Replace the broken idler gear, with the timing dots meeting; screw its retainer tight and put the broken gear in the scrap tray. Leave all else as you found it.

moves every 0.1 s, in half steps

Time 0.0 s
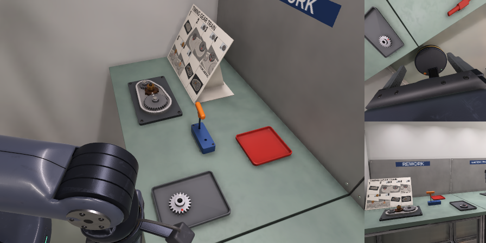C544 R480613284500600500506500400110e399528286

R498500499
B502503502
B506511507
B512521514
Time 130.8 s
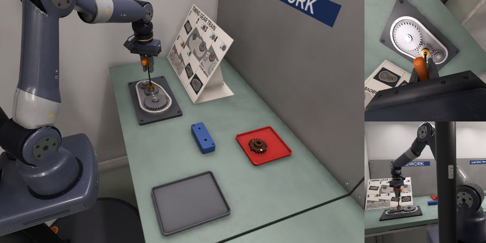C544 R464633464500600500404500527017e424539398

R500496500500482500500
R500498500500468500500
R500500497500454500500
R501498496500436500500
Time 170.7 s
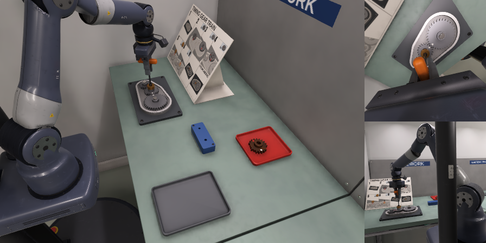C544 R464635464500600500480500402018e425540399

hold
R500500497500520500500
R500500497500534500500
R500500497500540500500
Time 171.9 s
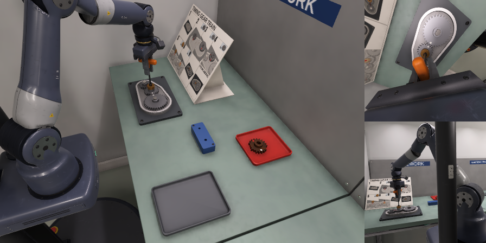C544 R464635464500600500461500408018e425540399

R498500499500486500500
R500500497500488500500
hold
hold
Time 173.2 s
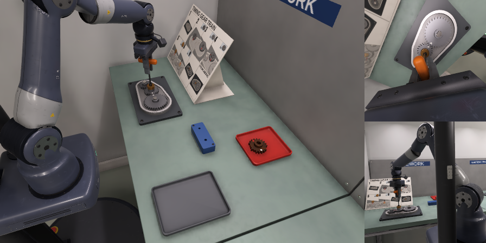C544 R464634464499600500469499405018e424540398

R498496496500500500500
hold
hold
hold
hold
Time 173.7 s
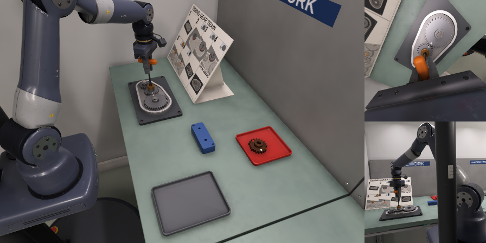C544 R464634464500600500469500405018e424540398

R498498496
R498500496
hold
R498500496500498500500
R498498496500496500500
R498498496500494500500
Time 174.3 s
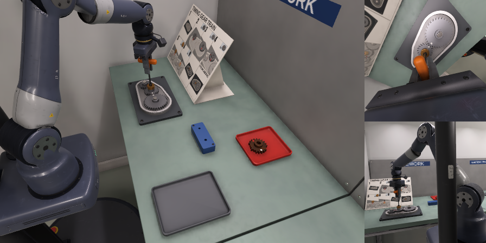C544 R464634464500600500472500404018e424540398

R498496496499492502500
hold
hold
R498496496500496500500
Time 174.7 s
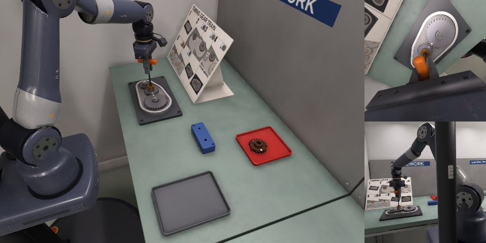C544 R464634464500600500474500403018e424540398

R498494496500492500500
R498494496499490502500
R498494496499492502500
R498494496499496502500
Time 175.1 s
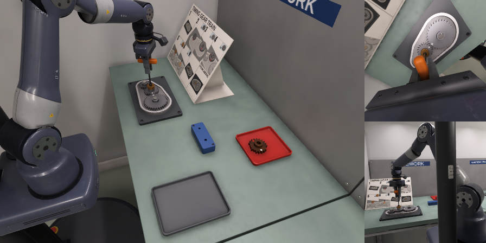C544 R464634464500600500480500402018e424539398

hold
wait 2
R498496496
R498494496
R498492496
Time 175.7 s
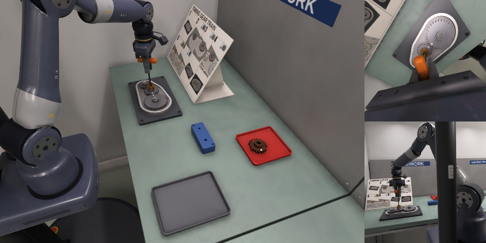C544 R464633464499600500481499402018e424539398

R498492499
R498490499
R498490499
hold
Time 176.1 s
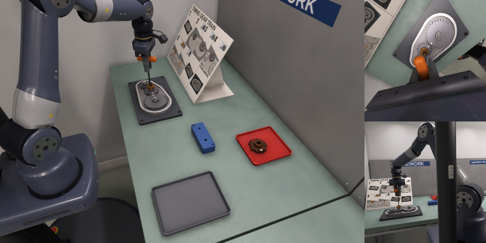C544 R463631464499600499481499402018e424539398

hold
hold
R505494494501502498500
R508488489501504498500
R515480479501508498500
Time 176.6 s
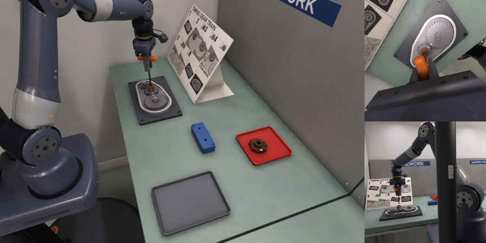C544 R464630463500600500480500402017e424539397

R521478471501514498500
R533484458500522500500
R542494449500528500500
R548498441500532500500
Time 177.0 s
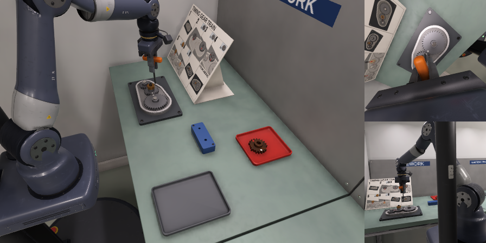C544 R472627455500600500464500407017e425537391

R552500436500536500500
R553500435498536499500
R554500433498536499500
R554500433500536500500
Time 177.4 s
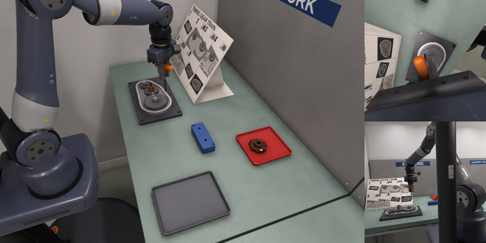C544 R483627441500600500440500420017e428535386

R554500433500536500500
R553500435498536499500
R554500436498536499500
R556502434500536500500
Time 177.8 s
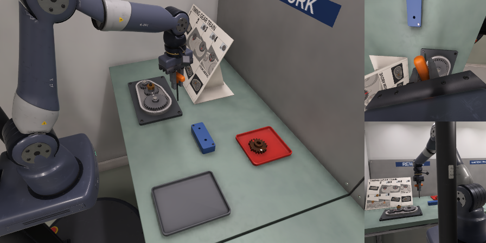C544 R496628427500600500420500440017e433536381

R554502436500536500500
R556500434500538497500
R552502436500536497500
R547516443500532500500
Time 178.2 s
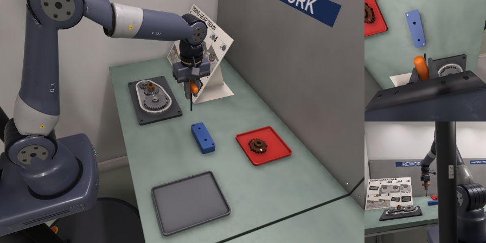C544 R508629413501600500407500464017e438537377

R540530452500526500500
R525540469500516500500
R511540485498508499500
R502532494
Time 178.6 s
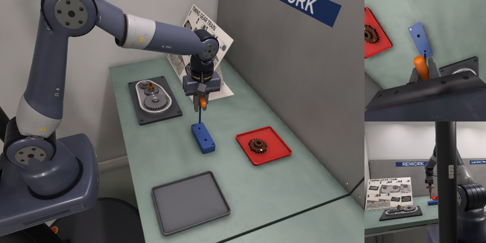C544 R514637406500600499403500477017e445540376

R500522497
R497512498
R498504499
hold
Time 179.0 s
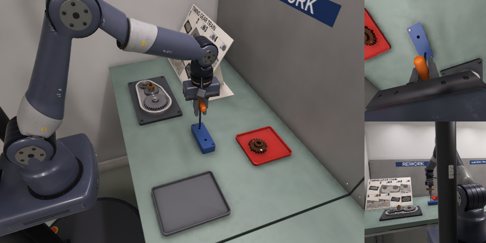C544 R514640406500600499403500478017e446541377

R500498497
hold
hold
R498500499
R496502499
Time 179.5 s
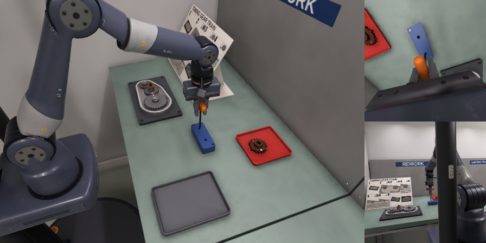C544 R514640406500600499403500478017e446541377

R496504499
R498504499
R498502499
R498500499
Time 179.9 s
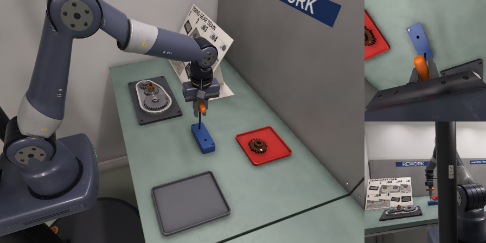C544 R514642406500600499403500478017e446541377

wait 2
R498500499
hold
R497502498
R497504498
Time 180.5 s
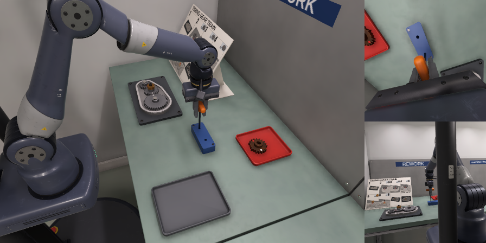C544 R514642406500600499403500478017e446541377

R498506499
R498510499
R498512499
R498512499
